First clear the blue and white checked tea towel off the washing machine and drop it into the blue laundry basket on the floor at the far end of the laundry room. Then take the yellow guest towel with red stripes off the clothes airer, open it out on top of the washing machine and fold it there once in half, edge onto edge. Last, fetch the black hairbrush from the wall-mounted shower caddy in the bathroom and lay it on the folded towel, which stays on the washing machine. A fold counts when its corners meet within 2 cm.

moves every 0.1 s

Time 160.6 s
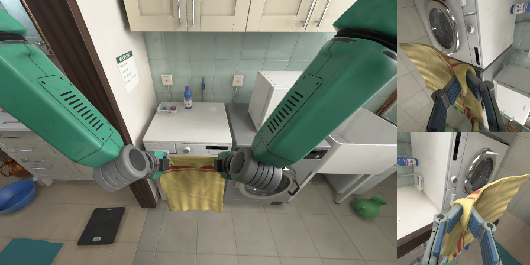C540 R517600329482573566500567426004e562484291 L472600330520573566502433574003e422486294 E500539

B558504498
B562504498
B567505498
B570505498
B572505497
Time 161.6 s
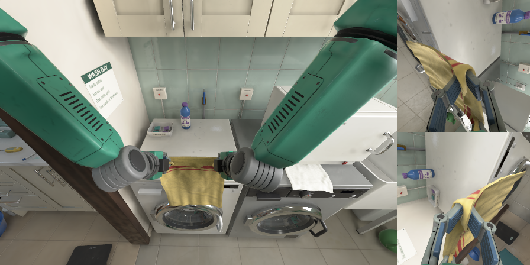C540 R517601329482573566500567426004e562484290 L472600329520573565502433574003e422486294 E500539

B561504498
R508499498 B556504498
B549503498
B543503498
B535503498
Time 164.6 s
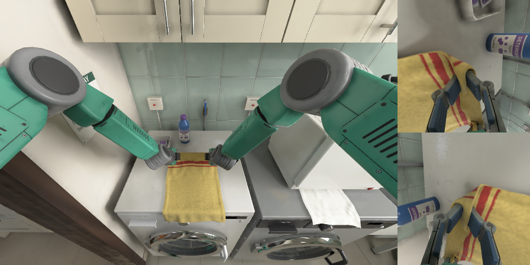C540 R515642372487574566496566425004e554525309 L472642373515574566500433575003e428526312 E500539

R505527530 L497527529500499499500
R505525529500501500500 L497525528
R505521526500502501500 L497521526500498500500
R505516523 L497516523
R505511521 L497511521500498500500
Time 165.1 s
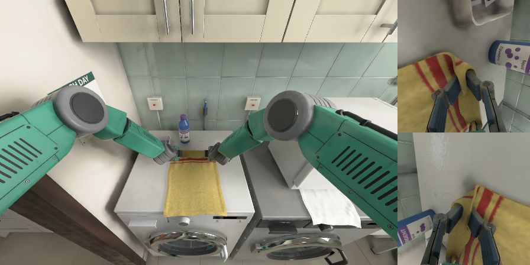C540 R515653387486574566494566425004e551542310 L472653388516574566497434575003e433542313 E500539

R505508519500501500500 L497508519
R504506514 L497506514
R504503506e501515499 L496503506
Re511511502
Re519510503
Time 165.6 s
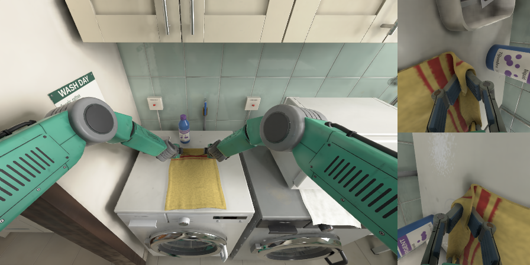C540 R515655393486574566494566425004e551550309 L472655393516573566496434575003e436548312 E500539

Re520512503
Re520513502 L497500498
Re520516502
Re521518501
R505500497500501499522e520520500 L497500497500499501522
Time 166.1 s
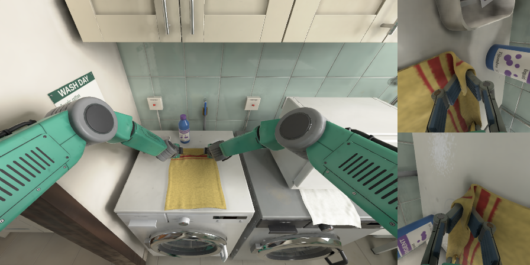C540 R515655393486574566494566425004e562555310 L472655394516573566496434575003e436548312 E500539

R505499498e514515499
R505498498 L496498497
R505497498 L496497497
R500496497 L499495497
R500495498 L500496498
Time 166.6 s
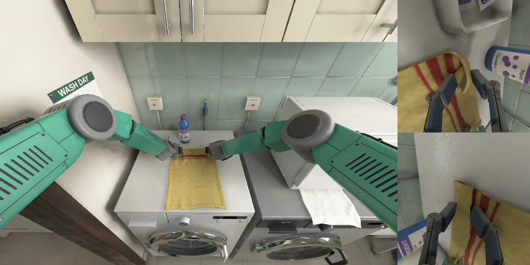C540 R516654393488574566493566425026e566557311 L471654393515574566496434575026e436546313 E500539

R500495499 L499495500
R501496505 L499496506
R501497513 L499497514
R501498520 L500498520
R501498523500500500530 L500498523500500500531
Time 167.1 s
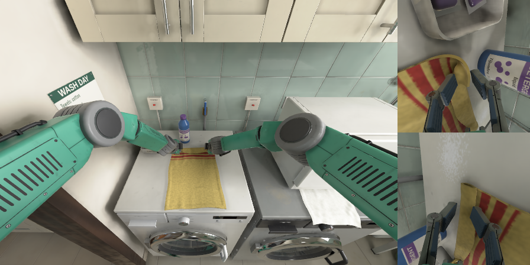C540 R516653400488574566494566425026e563558310 L471653401515574566496434575026e440548312 E500539

R500491518 L501491519
R500482508 L501482509
R501474495501500500500 L499474496
R501471483 L497472484
R501474471 L496476471
